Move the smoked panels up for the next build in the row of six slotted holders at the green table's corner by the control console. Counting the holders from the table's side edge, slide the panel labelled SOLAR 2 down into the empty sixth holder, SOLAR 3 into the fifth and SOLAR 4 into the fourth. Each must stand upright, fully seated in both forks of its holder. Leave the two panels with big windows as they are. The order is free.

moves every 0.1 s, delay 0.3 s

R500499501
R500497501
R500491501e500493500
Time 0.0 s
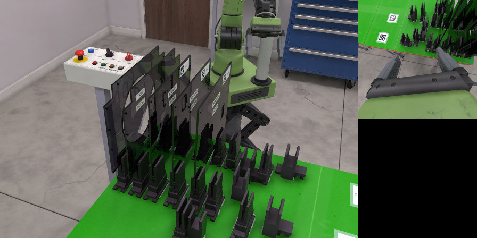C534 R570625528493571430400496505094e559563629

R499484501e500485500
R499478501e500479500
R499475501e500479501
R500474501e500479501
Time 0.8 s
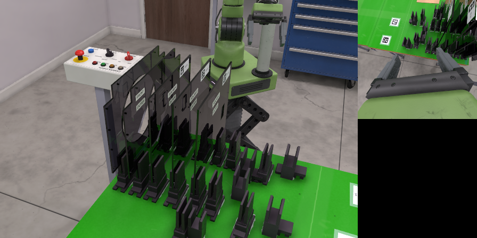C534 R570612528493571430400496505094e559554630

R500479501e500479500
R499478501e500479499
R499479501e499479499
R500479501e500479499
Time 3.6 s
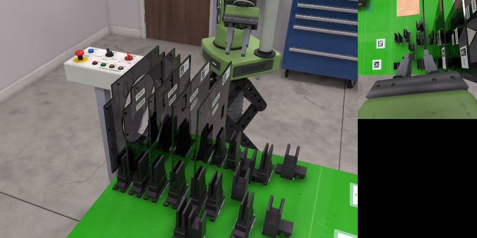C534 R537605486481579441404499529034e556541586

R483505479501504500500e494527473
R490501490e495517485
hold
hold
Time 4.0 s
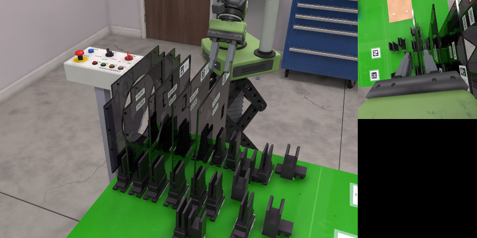C534 R525609470478581446407500537034e552554568

hold
R501499501
hold
hold
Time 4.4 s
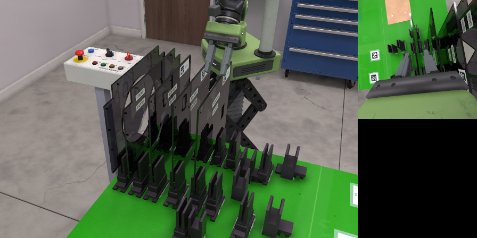C534 R523609469477581446408499538034e551558564

R501497502
hold
hold
R501498502
hold
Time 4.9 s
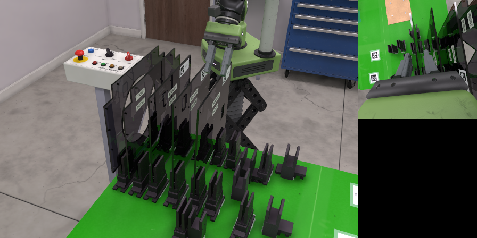C534 R523609469477581446408500538034e551558564

R500501501
R499510499
R498520497
R498525497
R498525498
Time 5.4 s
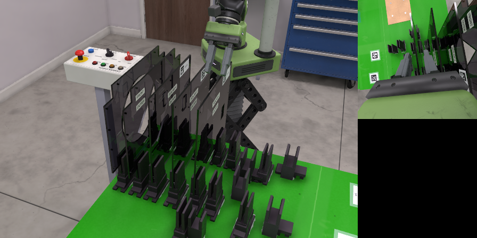C534 R523610468477581446408500538034e551558564

R499519499
R500513501
R501506502
hold
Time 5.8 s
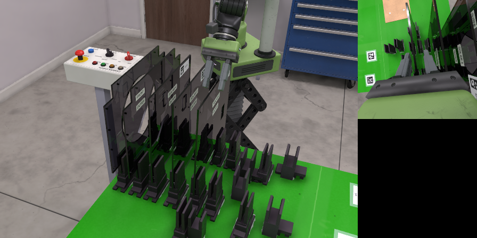C534 R522621467477581446408500538034e551562561

hold
R500498501500500499466
R500499501
hold
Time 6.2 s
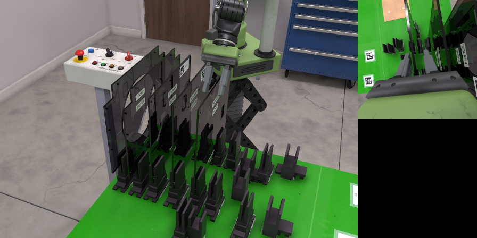C534 R522624467477581446408500538034e551563561

hold
hold
hold
hold
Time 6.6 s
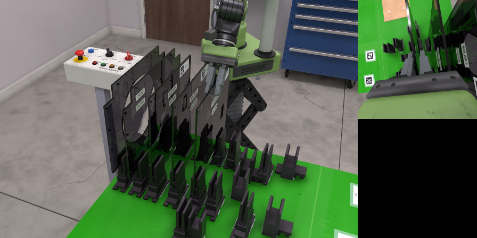C534 R522624466478581446408500538010e550563560

hold
hold
hold
R501498503
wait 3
R501497502
R501491502
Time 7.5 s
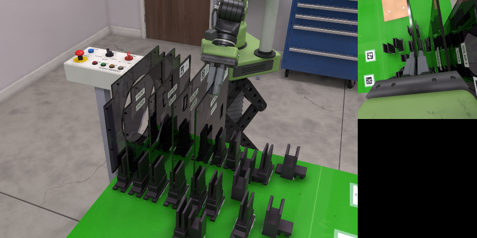C534 R522624467478581446408500538009e550563561

R501483502
R500471502
R500462502
R500461502
R501466501
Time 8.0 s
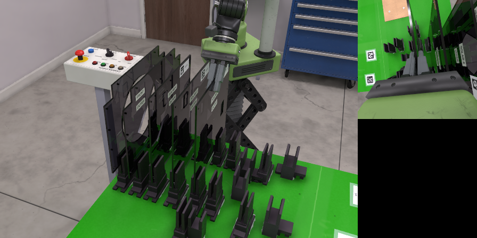C534 R522620467478582447408500538009e550562561

R507477498
R513487496
R521494493
R526497492
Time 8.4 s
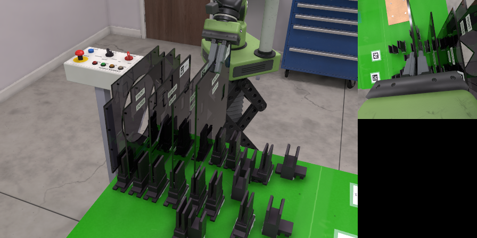C534 R522606467478582447408500538009e549561562

R524501494
R517504496
R508502500
hold
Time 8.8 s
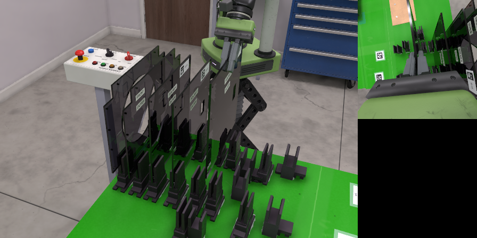C534 R531605463478582446408500538009e552564559

hold
R501497503
hold
R501501502
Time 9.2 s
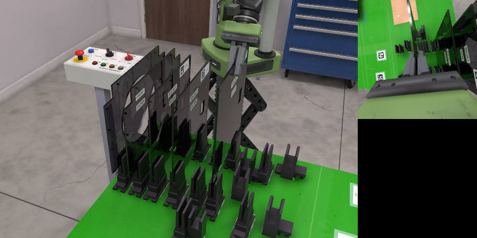C534 R534606462478581446408500538009e554566558

R500505501
R501509502500501501500
R501513503
R503519503
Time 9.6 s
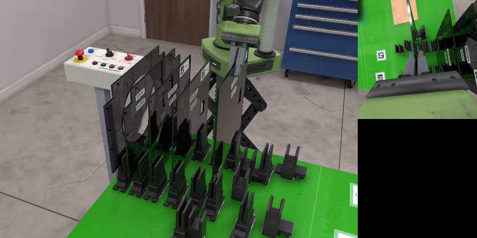C534 R534608461478581446408500538009e554566558

R503523503
R504522502
R504517501501499501500
R504511502
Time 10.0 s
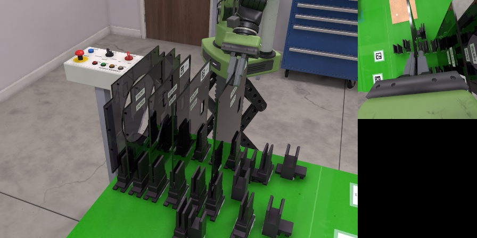C534 R534616461477581446408500539009e556566558

R502507502500500500525
hold
hold
hold
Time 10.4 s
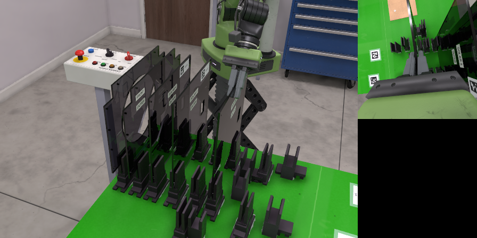C534 R535623461476581446408498539009e558568557

R501498502
hold
hold
hold
hold
